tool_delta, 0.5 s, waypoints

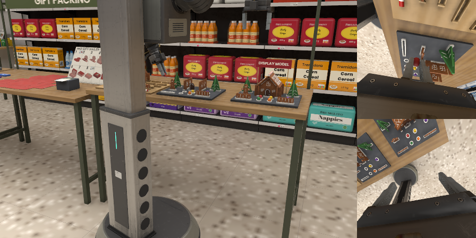R 366 37 1540, 0 100 0, 76 0 -65, 110. L -90 315 1893, 37 90 -21, 49 0 87, 16. Base. Camera 1285, 0 31 95, 100 0 0

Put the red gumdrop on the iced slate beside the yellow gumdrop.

R500500500 L407512571497493494494 B500500500
